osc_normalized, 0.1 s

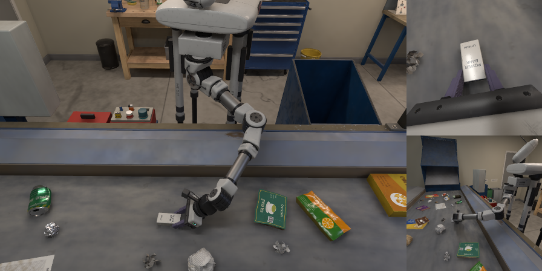R 813 72 846, 15 -70 -69, -98 -21 0, 44. Base. Camera 1294 300 1756, -72 -19 -67, -26 96 1

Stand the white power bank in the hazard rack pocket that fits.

[0.000, -0.001, 0.056, 0.000, 0.000, 0.000, 0.39, 0.000, 0.000, 0.000]
